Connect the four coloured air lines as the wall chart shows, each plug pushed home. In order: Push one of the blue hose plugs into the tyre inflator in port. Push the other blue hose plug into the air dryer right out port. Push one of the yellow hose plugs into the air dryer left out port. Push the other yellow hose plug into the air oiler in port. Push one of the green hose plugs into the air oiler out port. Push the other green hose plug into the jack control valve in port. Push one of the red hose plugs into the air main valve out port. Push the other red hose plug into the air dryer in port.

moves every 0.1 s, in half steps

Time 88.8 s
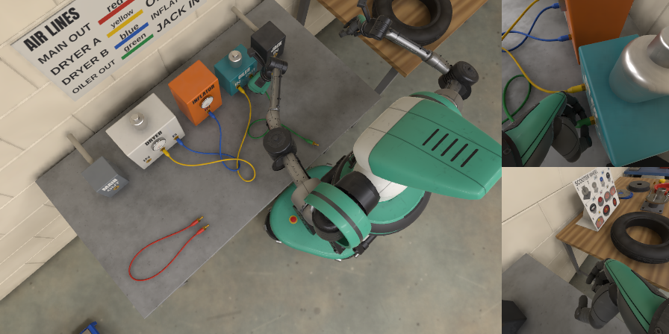C576 R596799463438577511550529581013t518527606i517567607m507544574r490540566l478539559e686773394 L508830425497581559557453567001t515465605i519443609m506455563r490457556l478459551e528766330

hold
hold
L501500499t506478486
Lt504487494i502513491m500501504r500502502l501501502
L500500497t503500500i500499497m500502508r500500505l501502505
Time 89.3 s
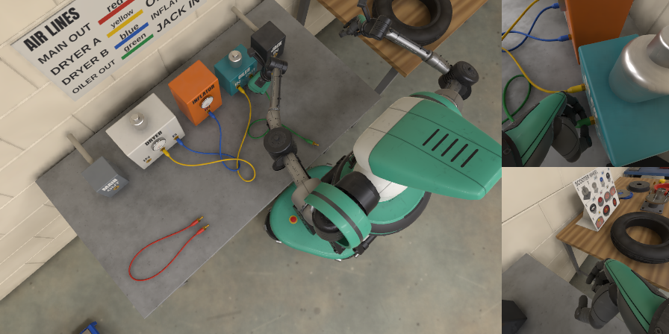C576 R596799463437577511550529581013t518527606i517567607m507544574r490540566l478539559e686773394 L509830425497581559557453567001t515465605i520442609m506455564r490457556l478459551e529766331

R500500494 L500498497t503508501i498491499m500501507r500502509l501502508
R494504478500498500500 L505486491t502509502i496491499m500500506l500501507
R486508457500490500500 L514470483t501509501i497492500m500500505r500502504l500500505
R474514431503472500500 L524450463t500503500i499498500r500500502l500500502
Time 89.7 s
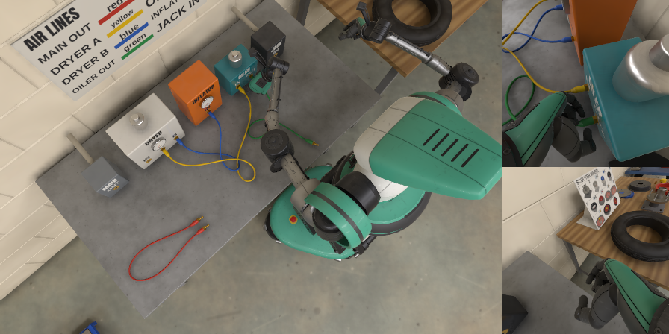C576 R595800459437577509548529583013t518527606i517567607m507544574r490540566l478539559e686774393 L510828423497580559557453567014t517474607i517433608m506457573r490460565l479461559e525767328

R468518415504454498500 L525440444t500499499r500500501
R471518415504438498500 L496450417500502503500e412496430
R474516426506428497500 L460466396499506504500e404496409
R474516434506424497500 L434480386497508506500e406496392
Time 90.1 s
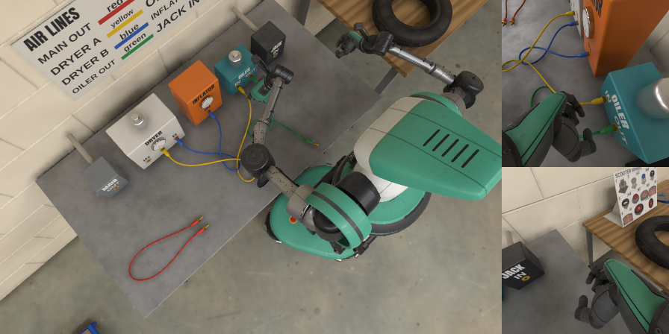C576 R589804441439578487512525596013t518527606i517567607m507544574r490540566l478539559e691776386 L509817408496580560560454566013t517473606i517433608m506457575r490460566l479461560e507766314

R473514436507424498500 L426484386499510507500e420496386
R474514437506424500500 L423488386497510509500e433492382
R477514437506424503500 L422488388499510510500e444486379
R477514437506424503500 L420490389499510510500e455482375
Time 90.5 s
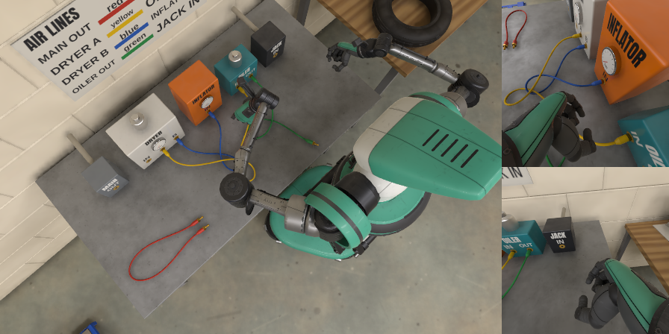C576 R584807427455580461460521589013t518527606i517567607m507544574r490540566l478539559e693772387 L494814384495580560567458562013t517473606i517433608m506457575r490460566l479461560e493765290

R477516437506426503500e487482529 L420492389499510510500e468480374
R476514438506424503500e476486535 L419492391499510510500e479476370
R474514437504424504500 L419492391500510511500e491472370
R473514439504424507500 L419490391502512510500e503468371
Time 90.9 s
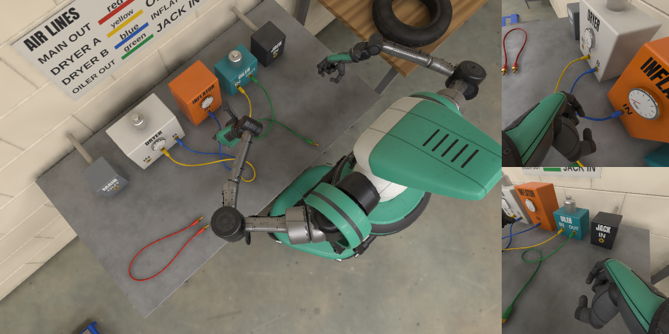C576 R579810413479582446419516557013t518527606i517567607m507544574r490540566l478539559e688769393 L477813362493579560574463556013t517473606i517433608m506457575r490460566l479461560e488760264

R474516437504424507500 L419492391502512510500e516470372
R474514437503424506500 L419490391502510510500e526464379
R474516437503424506500 L420492392502510510500
R473516436502424507500 L422490396500508508500
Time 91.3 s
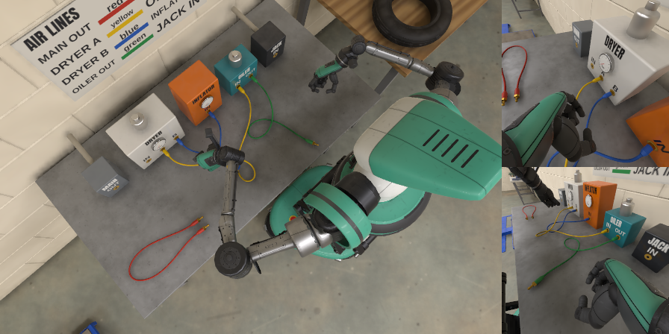C576 R575814400506583444401511507013t518527606i517567607m507544574r490540566l478539559e675780398 L460811339493578562581468550013t517473606i517433608m506457575r490460566l479461560e493753239

R473516436502426507500 L428492402502506507500
R474516434500426508500 L438494417502504504500
R475516436499426507500 L448494432
R475518436499424507500 L460494449
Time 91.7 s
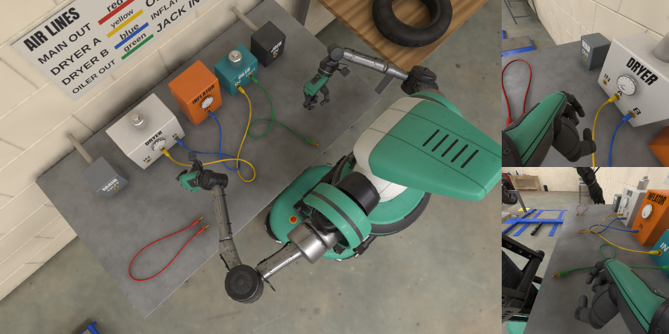C576 R571818387529583453411506455013t518527606i517567607m507544574r490540566l478539559e656789400 L447809322492577563583470547013t517473606i517433608m506457575r490460566l479461560e501747225

R474520434499426507500 L472496463
R472526427497428506500 L487500479
R471532423496434504500e406512489
R474542426497450503500e426504491
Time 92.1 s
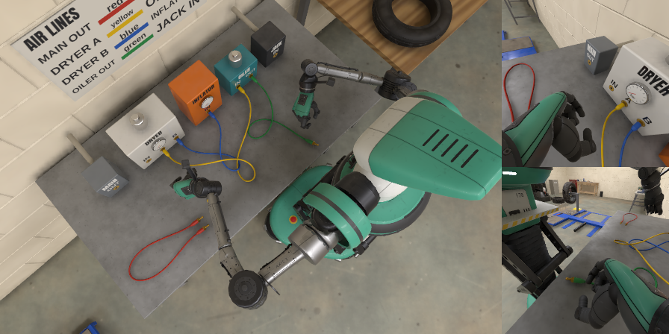C576 R566823372546584471445501417013t518527606i517567607m507544574r490540566l478539559e636793398 L444809317492577563583470547013t517473606i517433608m506457575r490460566l479461560e503745222

R477548437500468503500e449506487
R484544452500484503500
R489532468
R495518485499500501500
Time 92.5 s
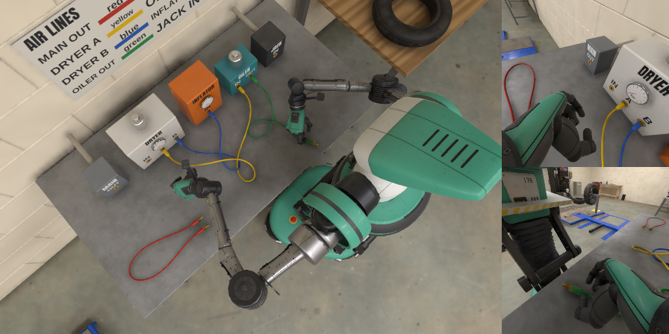C576 R562832362549585478459501409013t518527606i517567607m507544574r490540566l478539559e628795395 L444809317492577563583470547013t517473606i517433608m506457575r490460566l479461560e503745222

L500498500
hold
hold
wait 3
R500500503
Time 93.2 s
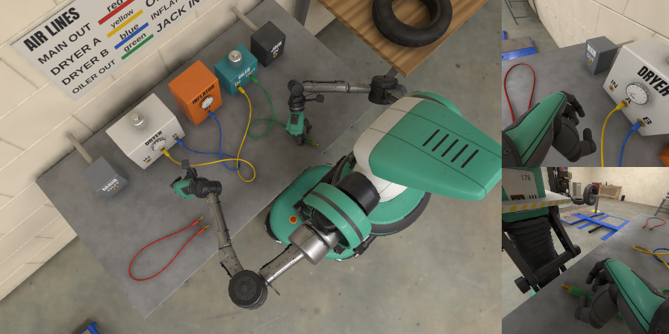C576 R562833362548585478458500409013t518527606i517567607m507544574r490540566l478539559e628796395 L444809317492577563583470547013t517473606i517433608m506457575r490460566l479461560e503745222

hold
hold
hold
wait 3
R508508491500502500500
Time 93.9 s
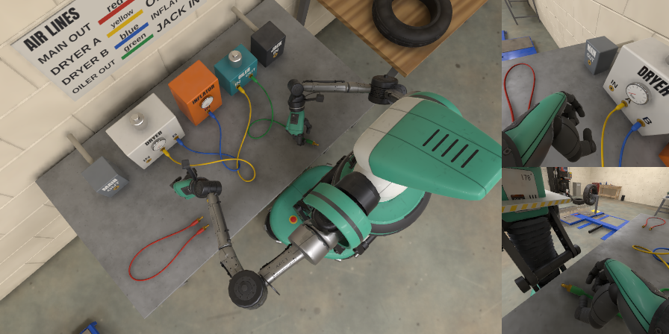C576 R562833362548585478458500409013t518527606i517567607m507544574r490540566l478539559e628796395 L444809317492577563583470547013t517473606i517433608m506457575r490460566l479461560e503745222

R517516485500504500500
R522526485500504500500
R519528488500504500500
R515528492
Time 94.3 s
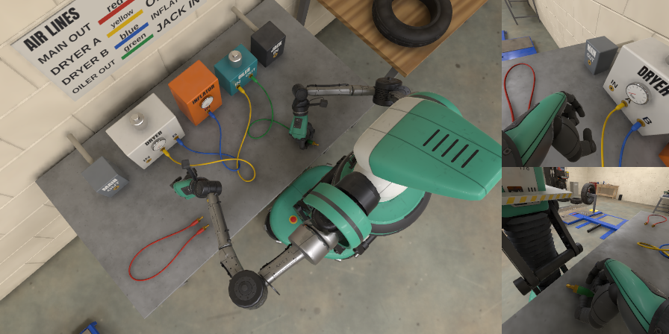C576 R566839359548585476455500410013t518527606i517567607m507544574r490540566l478539559e633797394 L444809317492577563583470547013t517473606i517433608m506457575r490460566l479461560e503745222

R510520495
R506512497
hold
hold
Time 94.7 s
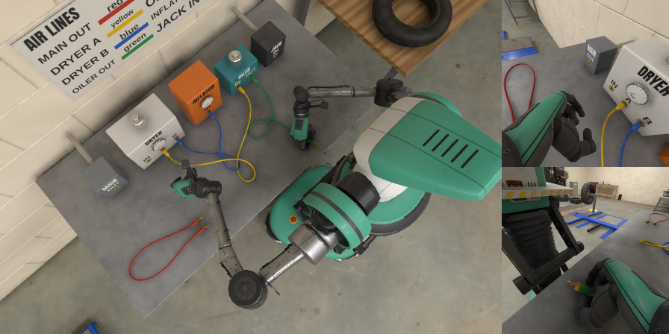C576 R567841359548585476455500411013t518527606i517567607m507544574r490540566l478539559e634798393 L444809317492577563583470547013t517473606i517433608m506457575r490460566l479461560e503745222

Rm499499500
hold
R501502499m499499501
R501504499m500500501
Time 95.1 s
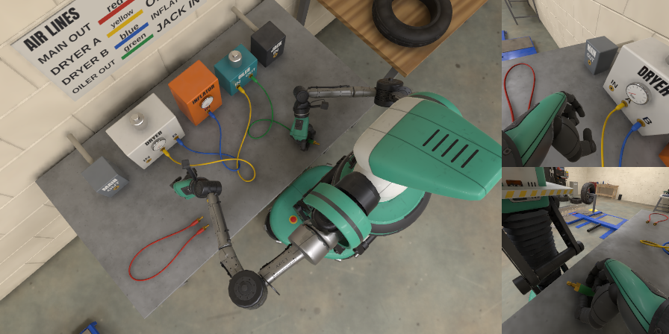C576 R567841358548585476455500411013t518527606i517567607m506543574r490540566l478539559e634798393 L444809317492577563583470547013t517473606i517433608m506457575r490460566l479461560e503745222

hold
R503504500
hold
Rm500501502
Rt500503500i500498500
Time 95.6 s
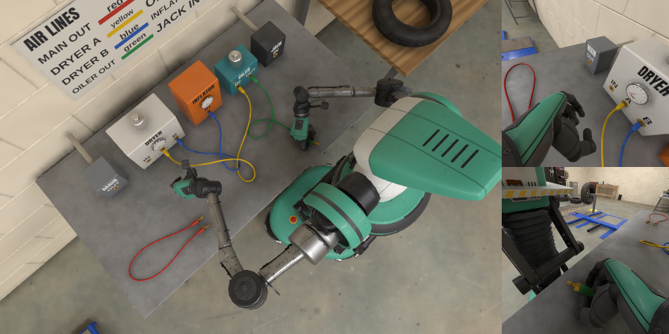C576 R567841358548585476455500411013t518527606i517567607m506543574r490540566l478539559e635798393 L444809317492577563583470547013t517473606i517433608m506457575r490460566l479461560e503745222

R503500500t500505500i501495500m500500501
R503496500
Ri501495500
Rt499497500i500495500
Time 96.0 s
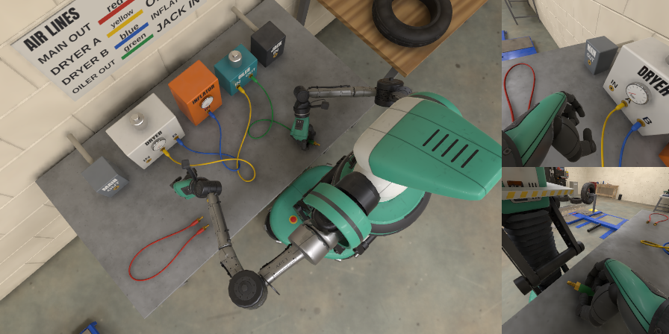C576 R567840359548585476455500410006t518532606i518562607m506543574r490540566l478539559e635798393 L444809317492577563583470547013t517473606i517433608m506457575r490460566l479461560e503745222

Rt500496500
Ri500495500
Ri500495500
Ri501495500
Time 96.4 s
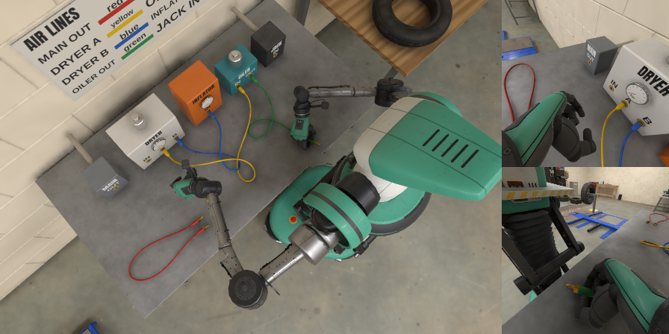C576 R567840358548585476455500411007t518528606i518557608m506543574r490540566l478539559e635798393 L444809317492577563583470547013t517473606i517433608m506457575r490460566l479461560e503745222

Ri501495500
Rt501510497i502492496m500501499r500500499l501500499
Rt502519492i503485489m500500497r500500497l501500497
Rt503527486i505479483
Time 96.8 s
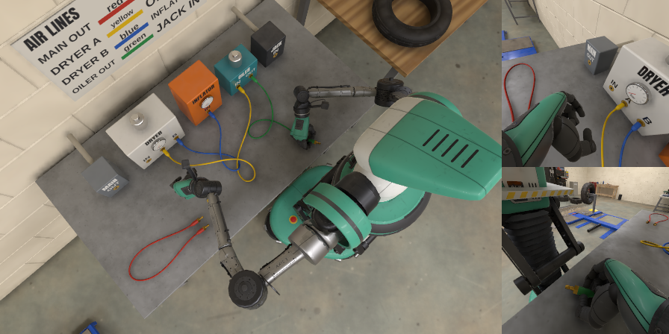C576 R567840359548585476455500411004t518530607i520554608m506544573r490540565l479539558e635798394 L444809317492577563583470547013t517473606i517433608m506457575r490460566l479461560e503745222

Rm500500497r500500497
Rt502525484i505477482m500500497r500500497l501500498
R500496500m500500497l501501498
R499480501m500500497r500500497l500501498
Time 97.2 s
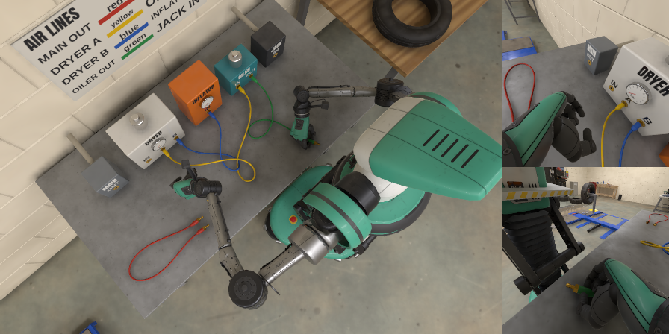C576 R567840359548585476455500410002t518532607i519555609m506543569r490540561l479540555e635798394 L444809317492577563583470547013t517473606i517433608m506457575r490460566l479461560e503745222

R497460506500502500500
R496434519503514500500m500500497r500501497l500500498
R497418530503530500500
R495420540503546497500m500500497r500501498l500501498
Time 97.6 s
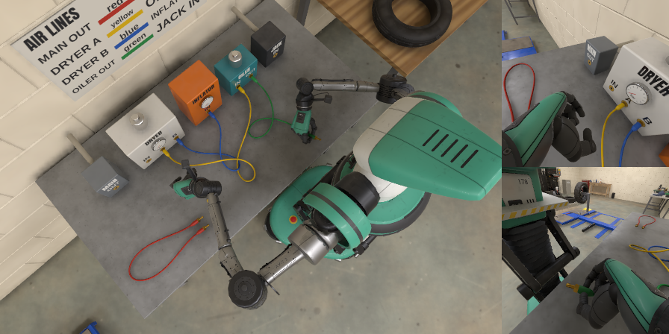C576 R566828362545585473447501415002t518533608i519555609m506543566r490540558l479540553e637795397 L444809317492577563583470547013t517473606i517433608m506457575r490460566l479461560e503745222

R496436543503558497500
R493454545504564496500m500501498r500501498l500501499
R493468548504566496500
R492478550504566496500
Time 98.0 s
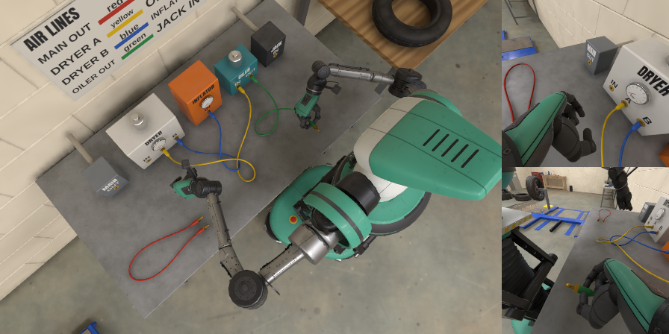C576 R564817371532585459416505446002t518533608i519555609m506544564r490541557l478542552e649791400 L444809317492577563583470547013t517473606i517433608m506457575r490460566l479461560e503745222

R493484551503566497500m500501499r499502499l500500499
R492486553501566496500
R492490553503566494500
R492492553503566494500
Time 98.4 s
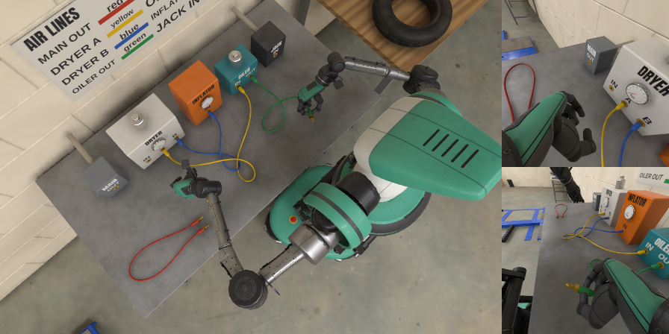C576 R561814381513585450401509491003t518533608i519555609m506545563r490543556l478542551e661787400 L444809317492577563583470547013t517473606i517433608m506457575r490460566l479461560e503745222

R492494553501566496500
R490494551500566494500e538476500
R492496550500566494500
R492496553500566494500
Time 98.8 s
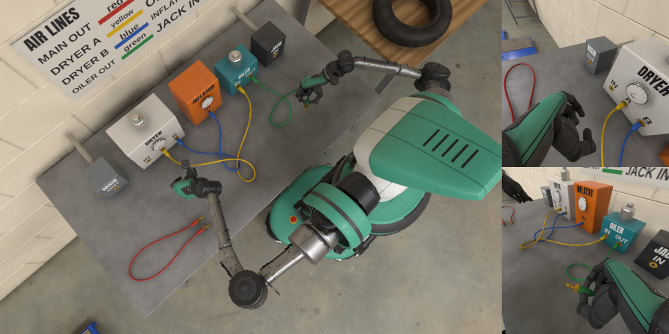C576 R559813392492586449408513537003t518533608i519555609m506545563r490543556l478542551e669782400 L444809317492577563583470547013t517473606i517433608m506457575r490460566l479461560e503745222

R492498553497566494500
R490498551497566494500
R490500551497566494500
R490500551497566494500
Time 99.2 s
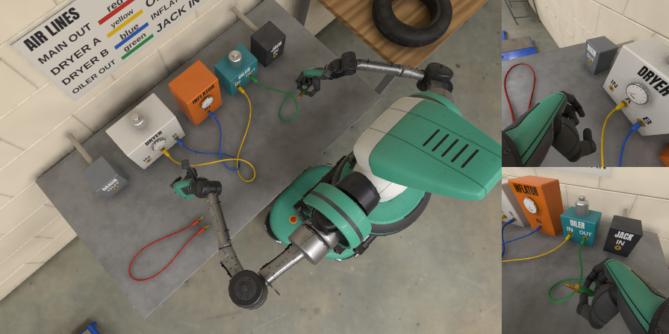C576 R556813403472585456435517574003t518533608i519555609m506545563r490543556l478542551e670783399 L444809317492577563583470547013t517473606i517433608m506457575r490460566l479461560e503745222

R490502551497566494500
R489502550496568496500
R489504550496568496500
R487504551496566496500
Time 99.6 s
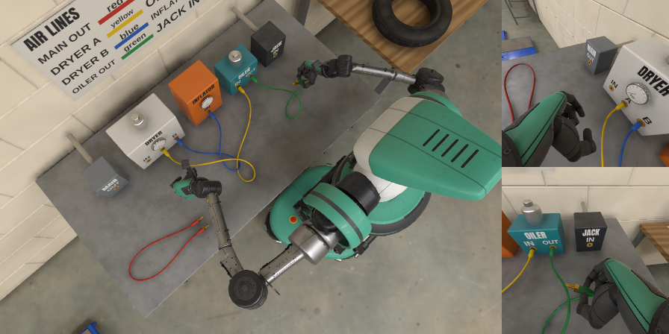C576 R554813414457585470477522595003t518533608i519555609m506545563r490543556l478542551e664789397 L444809317492577563583470547013t517473606i517433608m506457575r490460566l479461560e503745222

R487506551494566497500
R486508550494566497500
R486510547494566497500e432524496
R484512549494566500500e426518496
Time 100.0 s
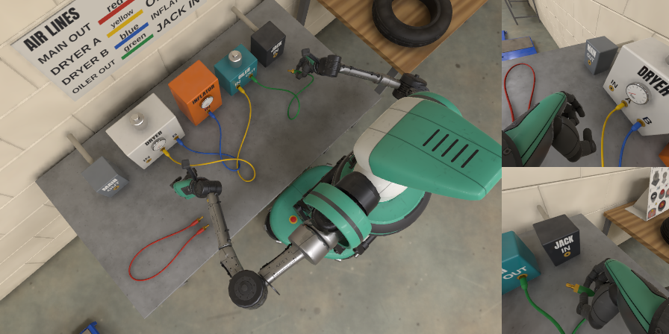C576 R551815426448585489522526594003t518533608i519555609m506545563r490543556l478542551e651795396 L444809317492577563583470547013t517473606i517433608m506457575r490460566l479461560e503745222

R482520549494566500500e425518492
R476532552494564500500e420516488
R473542549494558500500e423510488
R473552540497544500500
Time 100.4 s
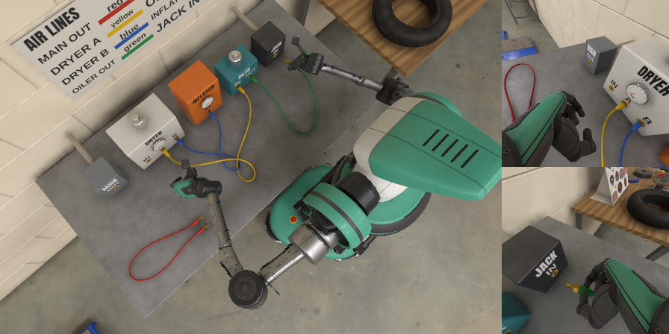C576 R546821437447584509560530574003t518533608i519556609m506545563r490543556l478542551e636798394 L444809317492577563583470547013t517473606i517433608m506457575r490460566l479461560e503745222

R474556530499528501500
R479548522500514500500
R485534516
R492518509
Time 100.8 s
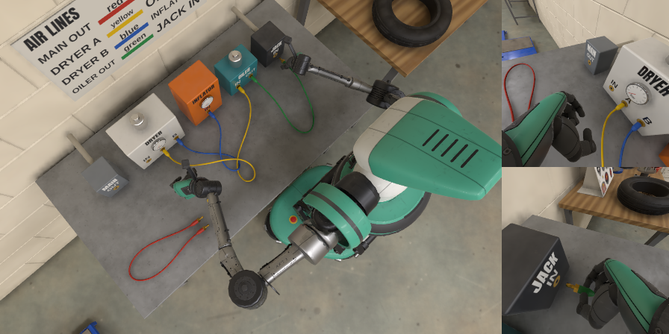C576 R542831443449584516570530565003t518533608i519556609m506545563r490543556l478542551e628799392 L444809317492577563583470547013t517473606i517433608m506457575r490460566l479461560e503745222

hold
hold
hold
hold
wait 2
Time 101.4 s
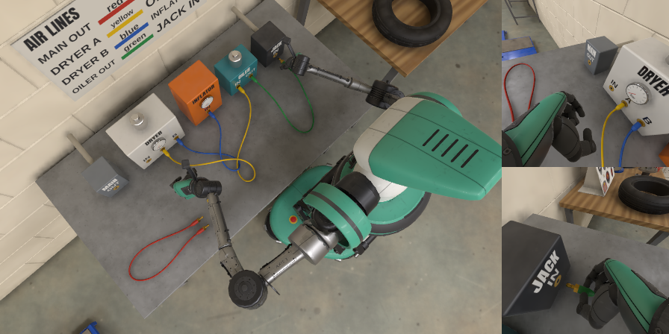C576 R542832443449584516570530565003t518533608i519556609m506545563r490543556l478542551e628799392 L444809317492577563583470547013t517473606i517433608m506457575r490460566l479461560e503745222

R496498504497502497500
R489498509494504495500
R485498513493506493500
R485498513494506495500
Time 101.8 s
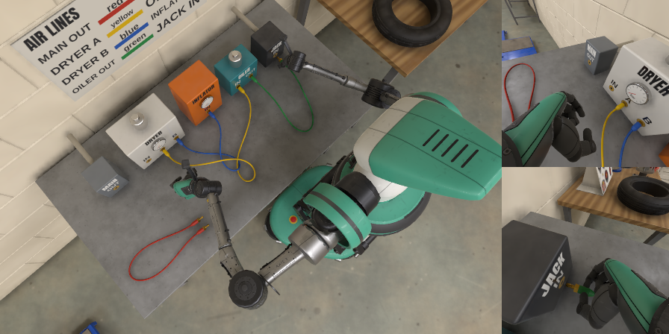C576 R540832445452587514573530562003t518533608i519556609m506545563r490543556l478542551e624797392 L444809317492577563583470547013t517473606i517433608m506457575r490460566l479461560e503745222

R488498513
R490498510
R493498510
R493498510
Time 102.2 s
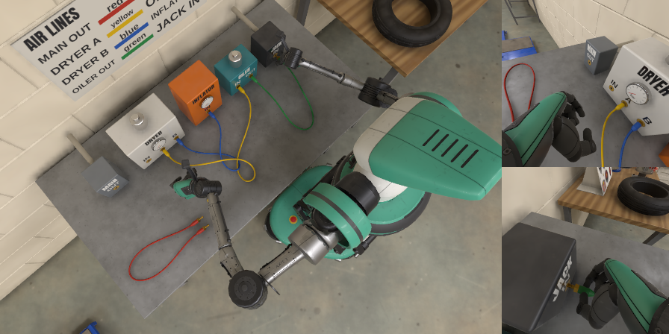C576 R538831447453587514573530561003t518533608i519556609m506545563r490543556l478542551e620795393 L444809317492577563583470547013t517473606i517433608m506457575r490460566l479461560e503745222

R492500509
R492500509
hold
Rt504523484i506476480
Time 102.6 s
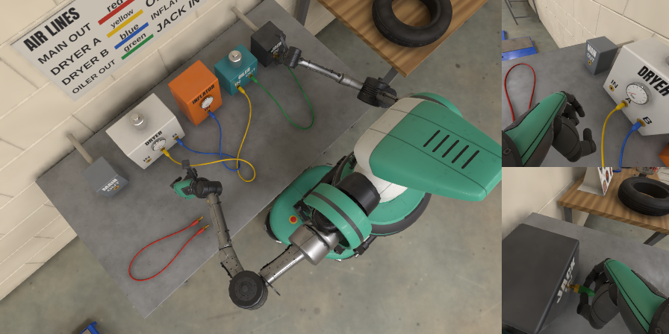C576 R537832448453587514573530561002t517533607i519556610m506545563r490543556l478542551e619795393 L444809316492577563583470547013t517473606i517433608m506457575r490460566l479461560e503745222

hold
hold
hold
R495498509
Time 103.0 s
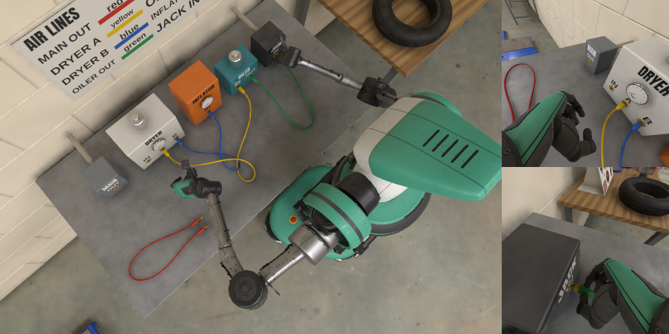C576 R537832448453587514573530561002t518533608i518555609m506545563r490543556l478542551e619795393 L444809316492577563583470547013t517473606i517433608m506457575r490460566l479461560e503745222

R488498513
R485498516
R481498518
R478498520
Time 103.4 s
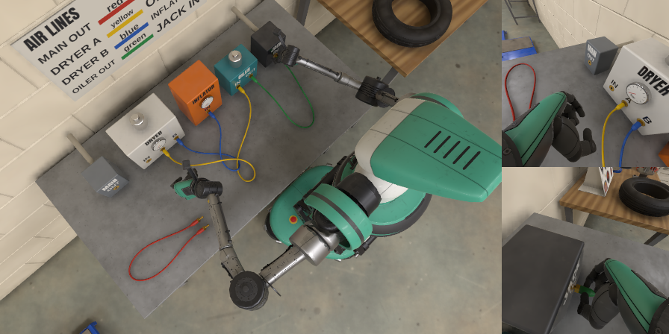C576 R535831449453587514574530561002t517533607i518556609m506545563r490543556l478542551e616793393 L444809316492577563583470547013t517473606i517433608m506457575r490460566l479461560e503745222

R478498523
R484500517
hold
R490500510
